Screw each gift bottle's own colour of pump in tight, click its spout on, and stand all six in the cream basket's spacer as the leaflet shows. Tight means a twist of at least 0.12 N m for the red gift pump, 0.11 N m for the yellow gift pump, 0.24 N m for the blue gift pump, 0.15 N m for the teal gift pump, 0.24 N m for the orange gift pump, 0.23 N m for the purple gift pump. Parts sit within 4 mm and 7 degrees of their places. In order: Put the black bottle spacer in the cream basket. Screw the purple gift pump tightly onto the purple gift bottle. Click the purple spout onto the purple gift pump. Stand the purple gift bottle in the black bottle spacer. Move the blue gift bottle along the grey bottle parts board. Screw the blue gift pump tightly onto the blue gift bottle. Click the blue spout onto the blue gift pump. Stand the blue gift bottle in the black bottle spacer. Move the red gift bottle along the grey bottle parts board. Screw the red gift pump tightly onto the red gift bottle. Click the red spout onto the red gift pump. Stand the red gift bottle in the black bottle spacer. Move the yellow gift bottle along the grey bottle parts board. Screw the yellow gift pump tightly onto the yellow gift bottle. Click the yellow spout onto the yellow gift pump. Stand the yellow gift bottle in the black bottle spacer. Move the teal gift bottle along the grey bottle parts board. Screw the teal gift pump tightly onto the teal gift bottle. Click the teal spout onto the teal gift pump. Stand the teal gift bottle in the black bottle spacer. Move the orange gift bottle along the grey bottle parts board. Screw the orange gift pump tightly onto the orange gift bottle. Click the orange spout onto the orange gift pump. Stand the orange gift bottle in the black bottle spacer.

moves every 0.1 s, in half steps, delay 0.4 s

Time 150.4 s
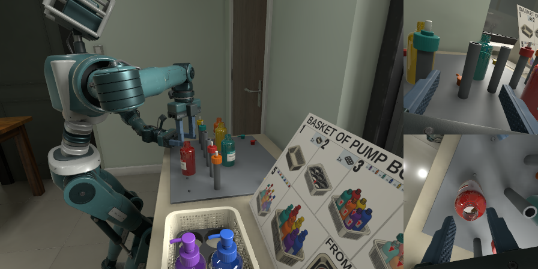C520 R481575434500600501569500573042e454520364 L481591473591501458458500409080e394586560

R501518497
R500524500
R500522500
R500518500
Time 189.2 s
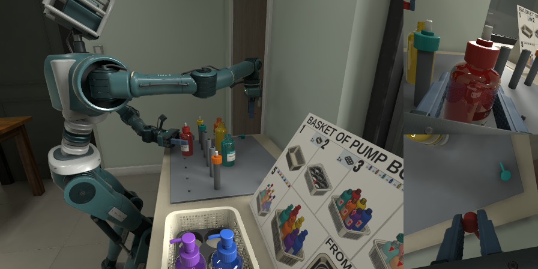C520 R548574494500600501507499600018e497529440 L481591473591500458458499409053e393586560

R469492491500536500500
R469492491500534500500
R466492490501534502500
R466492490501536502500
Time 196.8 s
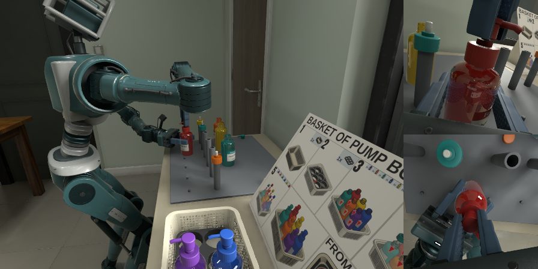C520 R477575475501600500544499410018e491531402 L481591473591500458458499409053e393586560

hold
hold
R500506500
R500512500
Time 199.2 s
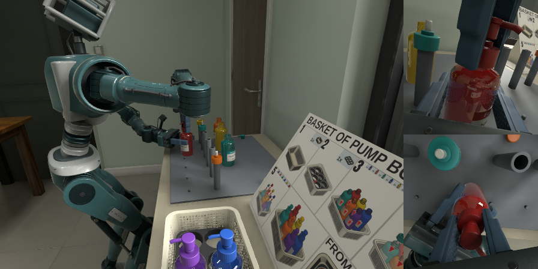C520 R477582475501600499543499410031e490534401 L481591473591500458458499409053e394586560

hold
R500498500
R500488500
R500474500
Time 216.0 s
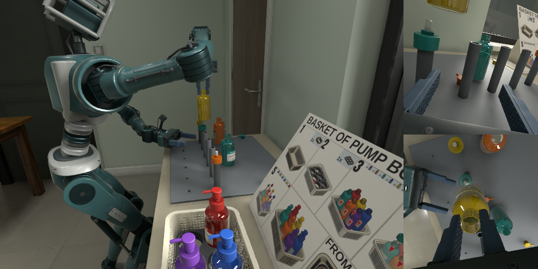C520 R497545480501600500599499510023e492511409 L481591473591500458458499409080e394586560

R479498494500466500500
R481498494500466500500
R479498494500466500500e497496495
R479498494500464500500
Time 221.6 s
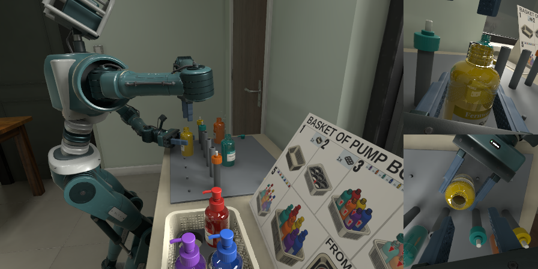C520 R480571481499600500459499591046e492524406 L481591473591500458458500409053e393585560

R522500545502464499500
R523498542500464500500
R521498543500466500500
R519502544502466499500
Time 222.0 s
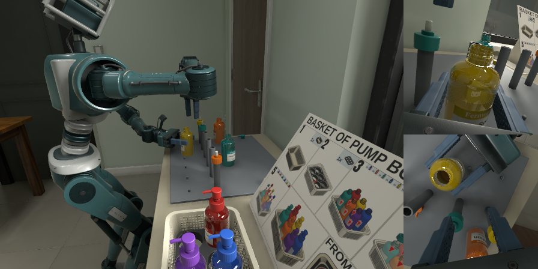C520 R485571491499600500437499578046e495525415 L482591473591500458458500409053e393585560

R518508540501466497500
R516516532499470498500
R510532520500480500500
R502544508500490500500
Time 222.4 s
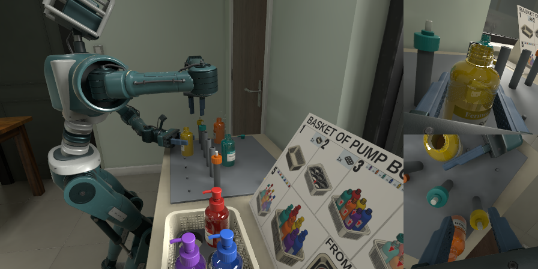C520 R489571500498600500419499558046e497525424 L482591473591500458458500409053e394585560

R499546503502494499500
R498540501502496499500
R501530497500498500500
R499520498500498500500
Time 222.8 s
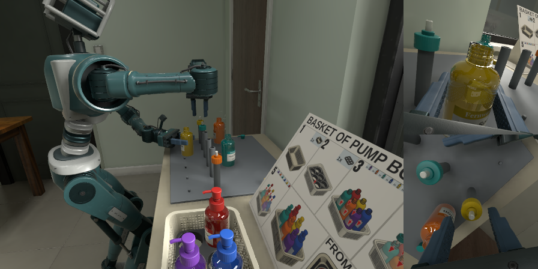C520 R492576506499600499410499543046e497526431 L482591473591500458458500409053e394585560

R500510500
hold
hold
R500500500
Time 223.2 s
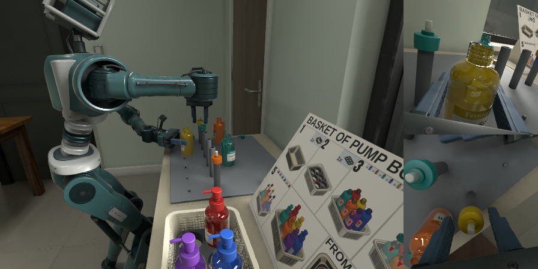C520 R492584506499600499408499540046e497530431 L482591473591500458458500409053e394585560

R501500502500500500494
hold
R498500501500500500494
R498500501500500500494
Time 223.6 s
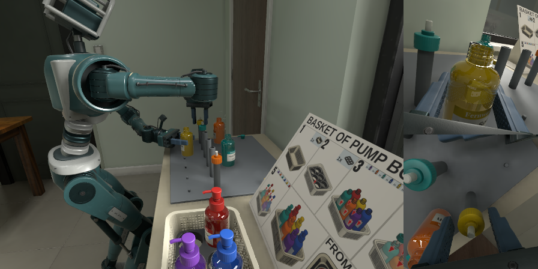C520 R492584506499600500408499539046e497531430 L482591473591500458458500409053e394585560

R500500500500500500494
R500500500500500500494
R500500500500500500494
hold
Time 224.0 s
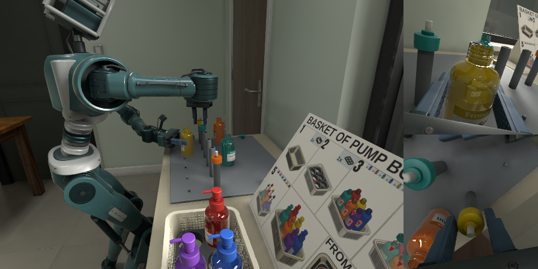C520 R492585506499600500408499540034e497531431 L482591473591500458458500409053e394585560

R500498500
R500486500
R500470500
R502452499
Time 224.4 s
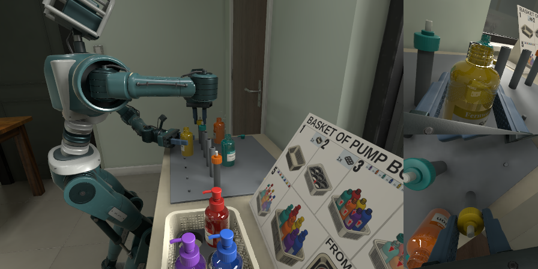C520 R492585506499600500408500539031e497531431 L482591473591500458458500409053e394585560

R503438501
R502428499
R501424497e499460503
R503422496
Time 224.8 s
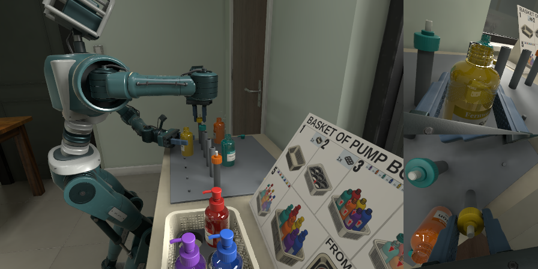C520 R492580506499600500408500539031e497529431 L482591473591500458458500409053e394585560

R503424496
R497428490500496500500
R490440476500490500500
R478462455500482500500
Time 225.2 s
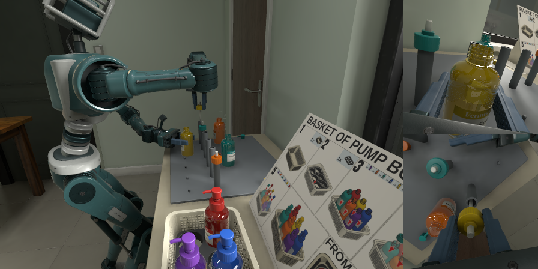C520 R492565506499600500408500539031e497523431 L482591473591500458458500409053e394585560

R470488439498474501500
R466502432498470501500
R468504431498470501500
R469502433500472500500
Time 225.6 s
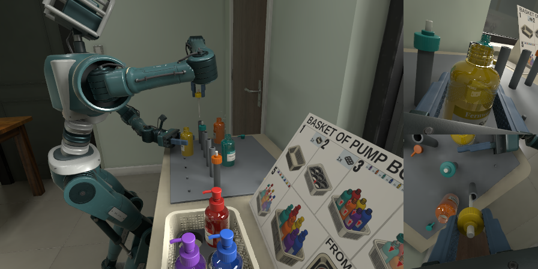C520 R491551502500600500406499535031e497516430 L482591473591500458458500409053e393585560

R473500440498474501500
R475500450498478501500
R480500459499482503500e487498460
R484500468501486502500
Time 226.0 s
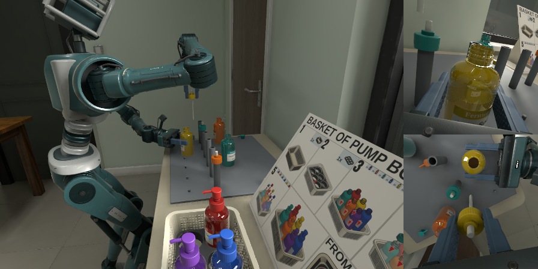C520 R484550487500600500401500514031e495517418 L481591473591500458458500409053e394585560

R489500478500490500500
R494500487
R498500496
hold
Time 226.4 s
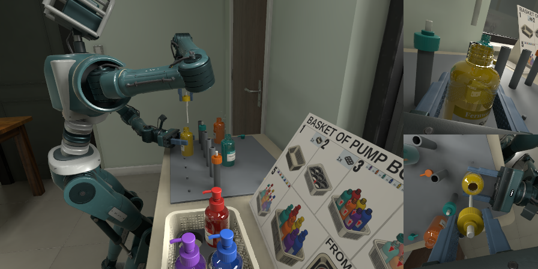C520 R479550477499600499400499498031e492518407 L481591473591500458458500409053e394585560

hold
R498512501
R496524502
R496538500
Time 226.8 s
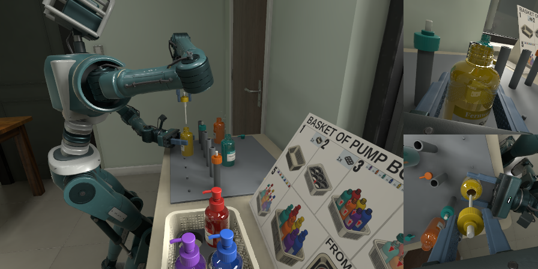C520 R477550475499600499400499495031e491518404 L481591473591500458458500409053e394585560

R497548499
R498556501
R498560501
R498558501
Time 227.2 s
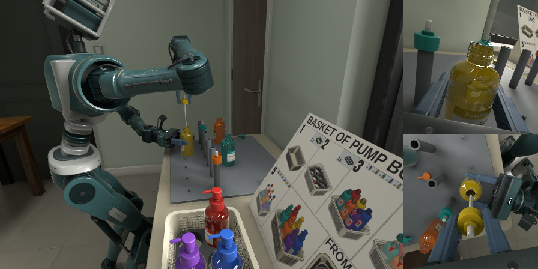C520 R477554475499600499400499495031e491519404 L481591473591500458458500409053e394585560

R500552500
R502546499
R500540500
R500528500
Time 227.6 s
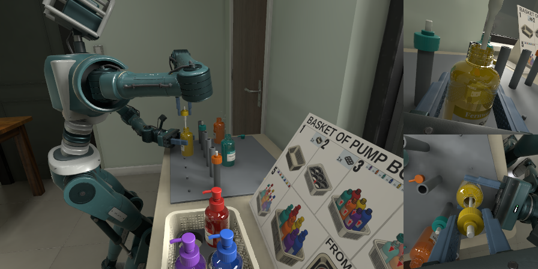C520 R476566475499600499400499495031e491524403 L481591473591500458458500409053e394585560

R500520500
R500510500
hold
hold
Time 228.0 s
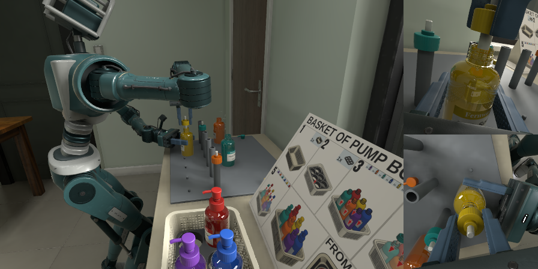C520 R477576475499600499400499495031e491528402 L481591473591500458458500409053e394585560

R502500499
R503502501
R503504501
R500506500
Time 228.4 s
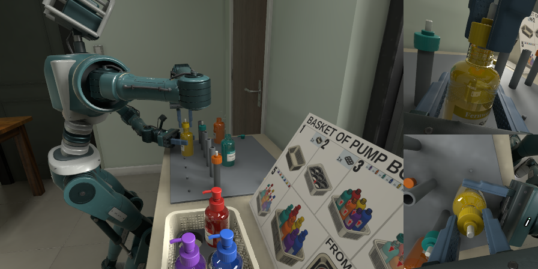C520 R477577475499600499400499495031e490529401 L481591473591500458458500409053e394585560

R500508500
R500510500
R500510500
R500508500
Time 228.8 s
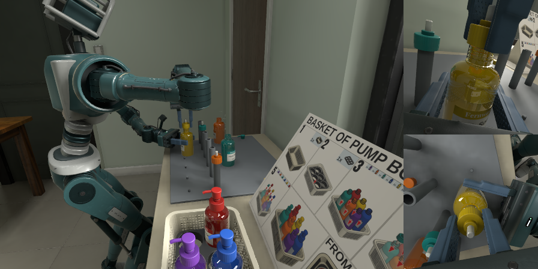C520 R477578475499600499400499495031e490529401 L481591473591500458458500409053e394585560

R500508500
R498508501e501494502
hold
R499506503
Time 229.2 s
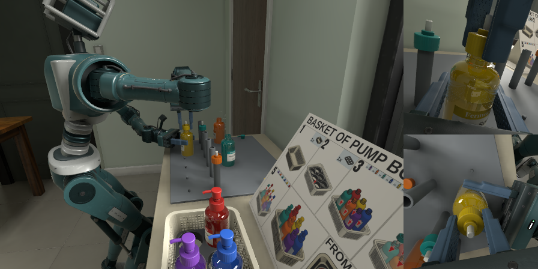C520 R477580475499600499400499495031e490530401 L481591473591500458458500409053e394585560

hold
R500508500
hold
hold
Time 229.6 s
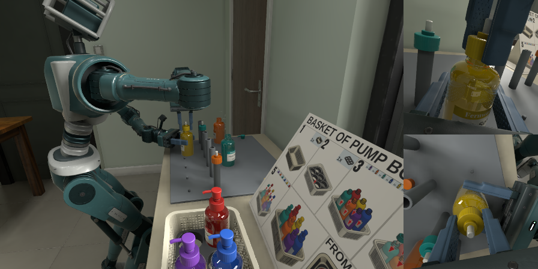C520 R477580475500600499400500495031e490529401 L481591473591500458458500409053e394586560

R499508503500524500500
R499508503500550500500
R499508503501578502500
R501508502501596502500
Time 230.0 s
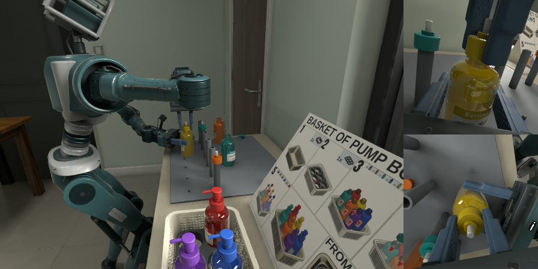C520 R477580475500600499400500495031e490529401 L481591473591500458458500409053e394586560

R499508503501604502500
R498508501500608500500
R498508501502610499500
R499508503503606501500e498498496
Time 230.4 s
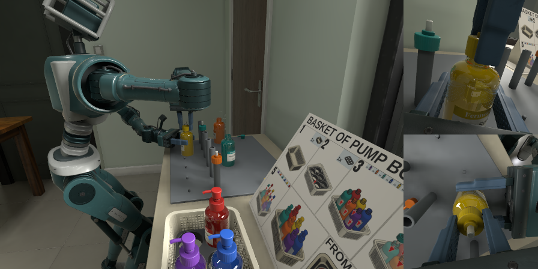C520 R477581475499600499407500537031e490530402 L481591473591500458458499409053e394586560

R499508503501608502500
R499508503501606502500
R499508503503608501500
R499508503503608501500
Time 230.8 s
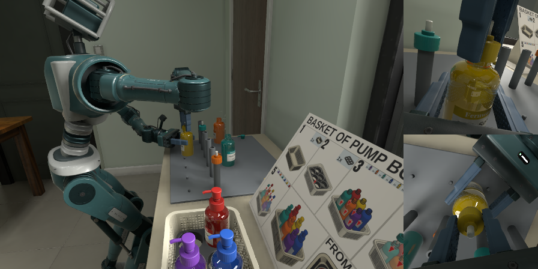C520 R477581475500600500460500591031e490531402 L481591473591500458458500409053e394586560

R499508503503608501500e499500498
R499508503503608501500
R499508503503608501500
R499508503502608499500
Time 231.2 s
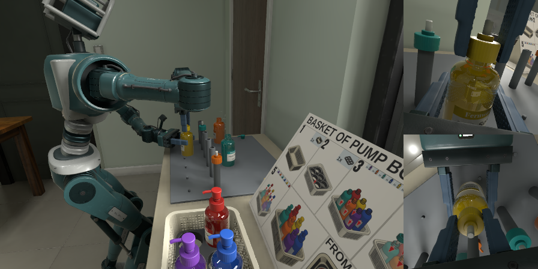C520 R478581475500600500535500594031e490530402 L481591473591500458458500409053e393585560

R499508503500606500500
R499508503501606502500e500498500
R498508501503606501500
R498508501502608499500
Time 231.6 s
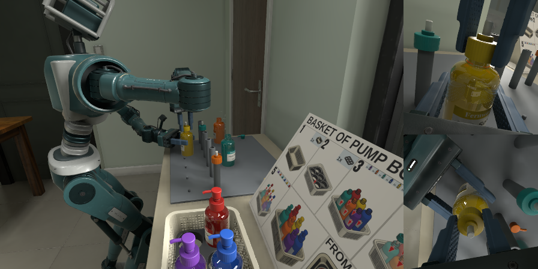C520 R478581475501600500591499541031e490530401 L481591473591500458458500409053e394586560

R498508501500608500500
R500506500501608502500
R501506502501608502500
R499506503500606500500
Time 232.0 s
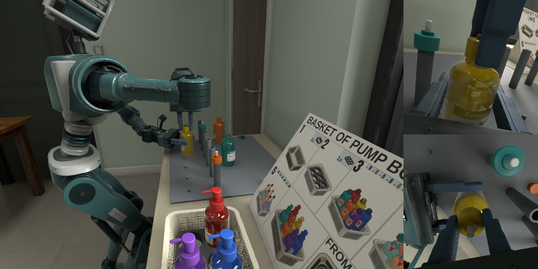C520 R477581475501600500594499465031e490530401 L481591473591500458458500409053e394586560

R499506503500608500500e501498502
R501506502500608500500
R501506502503608501500
R501506502503608501500
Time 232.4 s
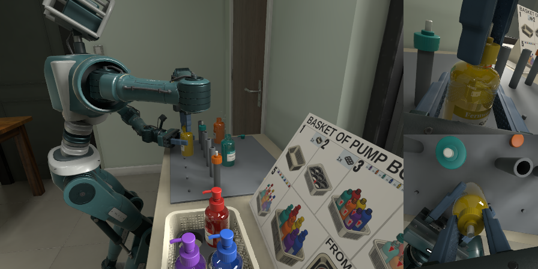C520 R477581475501600499542499409031e490531401 L481591473591501458458500409053e394586561

R499506503500608500500
R499506503500604500500e501498502
R499506503502588499500
R499506503503566501500
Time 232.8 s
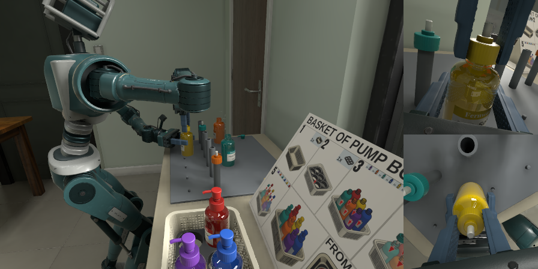C520 R477581475501600499466499406031e490531401 L481591473591501458458500409053e394585560

R499506503503538501500
hold
hold
hold
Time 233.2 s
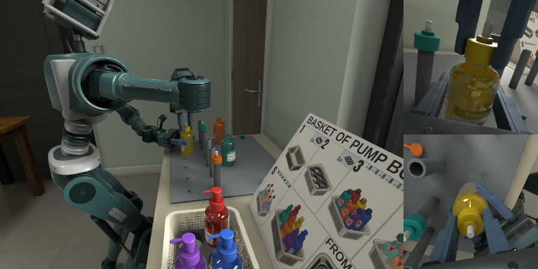C520 R477581475500600499414499448031e490531402 L481591473591500458458500409053e393585560

R499506503500500500514
R499504503500500500509
hold
R500500500503496501500
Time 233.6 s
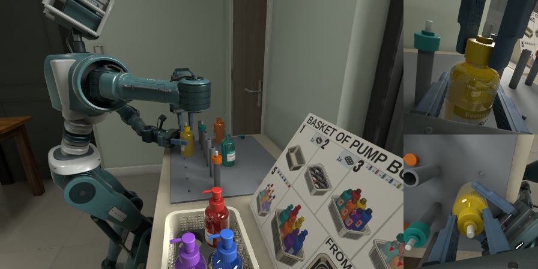C520 R477581475500600499409499458031e490531401 L481591473591500458458500409053e393585560

R500500500503478501500
R500500500500452500500
R500500500500426500500
R500498500500404500500
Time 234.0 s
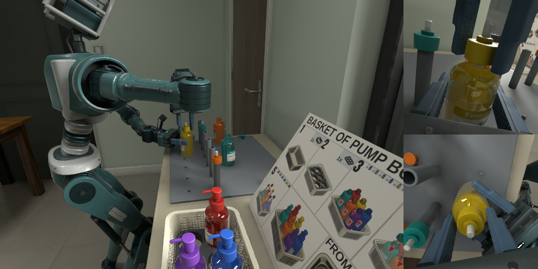C520 R477582476500600499409499458040e490531402 L481591473591500458458500409053e393585560

R500498500500396500500
R500500500500394500500e501494502
R500502500500396500500
R500500500500396500500
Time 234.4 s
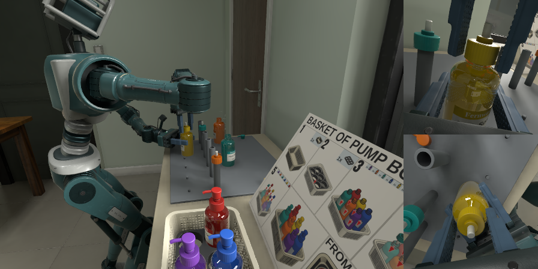C520 R477582475500600499434499425040e490532401 L481591473591500458458499409053e393585560

R500500500500394500500
R500500500500394500500
R500500500500394500500
R500500500500394500500e501494497
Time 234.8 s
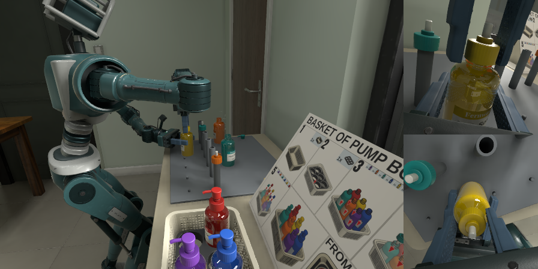C520 R477582475500600499506499400040e490531401 L481591473591500458458500409053e394585560

R500500500500394500500
R499500498500394500500
R500500500500394500500
R500500500500396500500
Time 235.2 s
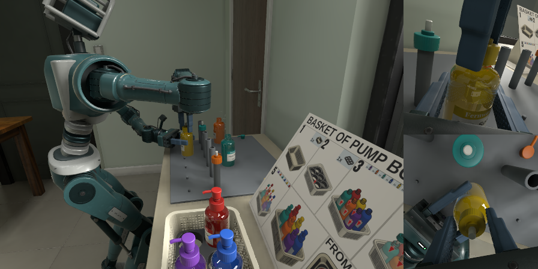C520 R477582475501600500574499433040e490532402 L482591473591500458458500409053e394585560

R500500500501394502500e499496498
R500502500501394502500
R501502502500396500500
R500500500500394500500
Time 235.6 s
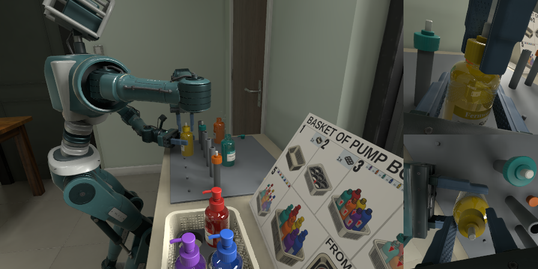C520 R477582475501600500600499504040e490531402 L481591473591500458458500409053e394586560

R500500500500394500500
R500500500500396500500e500494500
R500500500500396500500
R500500500500392500500
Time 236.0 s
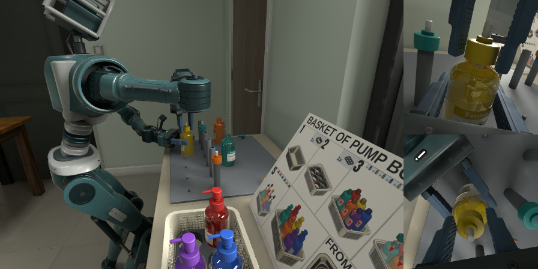C520 R478582475500600501568500573040e490531402 L482591473591500458458500409053e394586560

R499500498500394500500
R500498500500400500500
R500498500500412500500
R500500500500436500500
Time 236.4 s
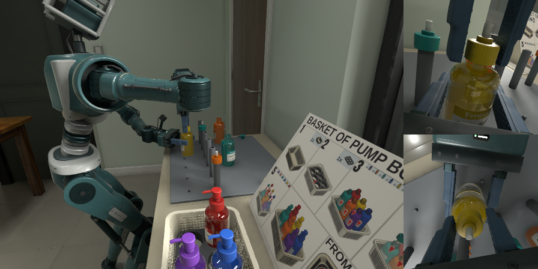C520 R477582476499600500496499600040e490530402 L482591473591500458458500409053e394585560

R500500500500464500500
hold
hold
R500500500500500500496
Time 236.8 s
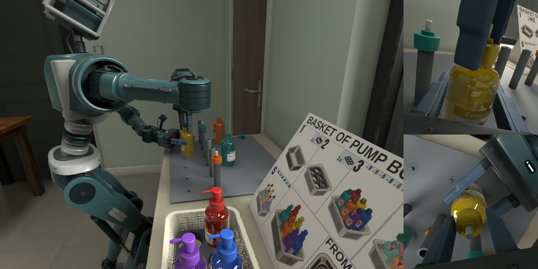C520 R477582476499600500434499575040e490531401 L482591473591500458458500409053e394585560

hold
R500500500500502500496
hold
R500500500500500500496
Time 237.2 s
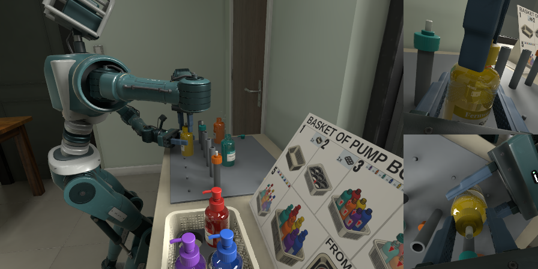C520 R477582476499600500427499568040e490531401 L482591473591500458458500409053e394585560

hold
hold
hold
R498500501500500500496
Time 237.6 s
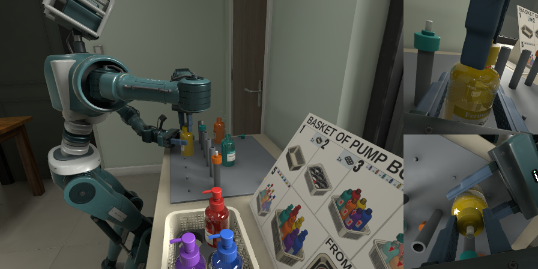C520 R477582476499600500427500569031e490531401 L481591473591500458458499409053e393586560

R498500501500500500505
hold
hold
R500502500501522502500e499494498
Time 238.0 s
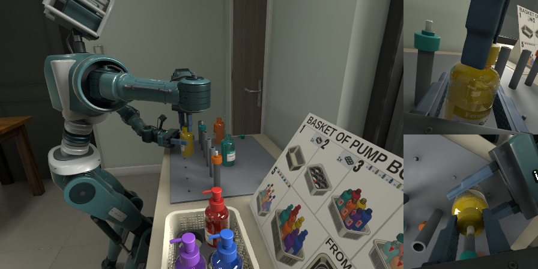C520 R477582476499600500427500569031e490531401 L481591473591500458458500409053e393585560

R500502500501548502500
R500502500500574500500
R498502501500590500500
R498502501500598500500
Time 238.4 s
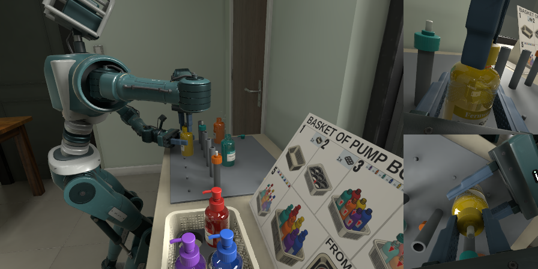C520 R477582476500600500428500570031e490531401 L481591473591500458458500409053e393586560

R498502501501600502500
R498502501501600502500e500496500
R500502500501602502500
R498502501501602502500
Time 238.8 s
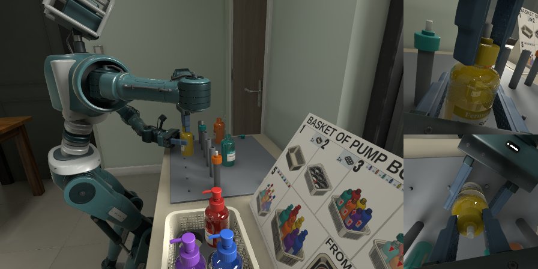C520 R478582475500600500478500597031e490531401 L481591473591500458458499409053e393585560

R498502501500602500500
R498502501500600500500
R498502501502600499500
R498502501502600499500e499498498
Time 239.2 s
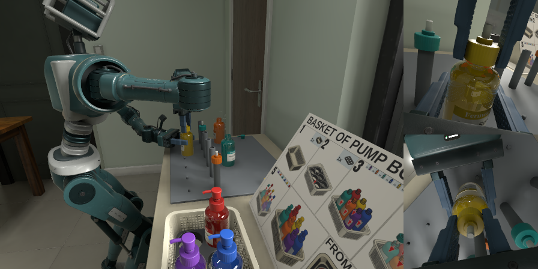C520 R478582475500600500541500591031e490530401 L481591473591500458458499409053e394586560

R499502503501602502500
R501502502501602502500
R501502502501600502500
R501502502500602500500
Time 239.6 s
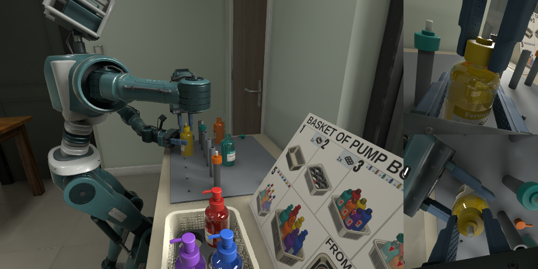C520 R478582475501600500592499540031e490531401 L481591473591500458458499409053e393586560

R499502503500598500500e502496499
R498502501500584500500
R498502501503566501500
R499502503503564501500
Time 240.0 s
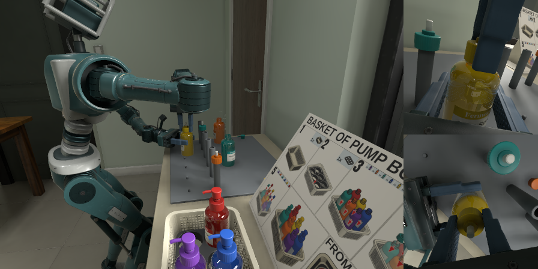C520 R477582475501600500594499467031e490531401 L481591473591501458458499409053e393585560

R499502503501568502500
R501502502501568502500
R500502500500564500500
R500502500500560500500
